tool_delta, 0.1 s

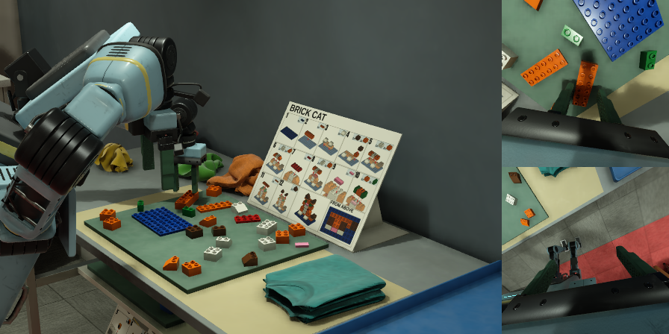R -172 473 1410, 0 100 0, 38 0 -92, 110. L -187 754 2118, 0 100 0, -95 0 30, 44. Base. Camera 1613, 0 31 95, 100 1 0

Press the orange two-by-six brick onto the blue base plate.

R500500500 L501499501500500500500 B500500500
